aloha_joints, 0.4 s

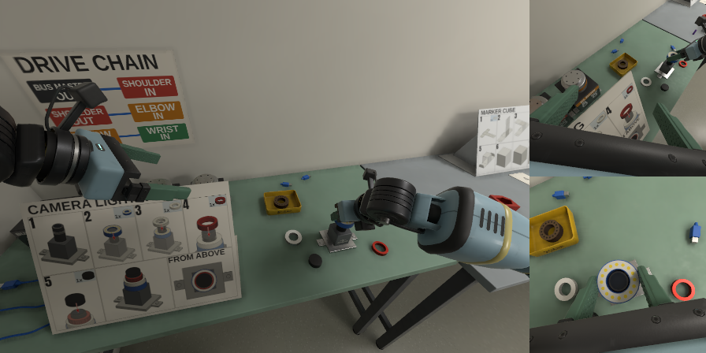R joints 82 54 -69 118 -134 79 61, 535 -251 113, 55 0 -83, 1 -100 0, 57. L joints 89 57 -42 133 77 -76 -161, 456 167 335, 59 -51 -63, -73 -67 -14, 110. Torso joints 464. Base. Camera 163 -3 546, 80 -3 -60, -4 -100 0
[1.553, 0.989, -0.727, 2.314, 1.346, -1.326, -2.802, 1.00, 1.438, 0.936, -1.212, 2.055, -2.333, 1.385, 1.072, 0.51, 0.464, 0.000, 0.000, 0.000]

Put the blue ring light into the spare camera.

[1.553, 0.989, -0.727, 2.314, 1.346, -1.325, -2.802, 1.00, 1.417, 0.934, -1.219, 2.048, -2.356, 1.366, 1.076, 0.43, 0.464, 0.000, 0.000, 0.000]
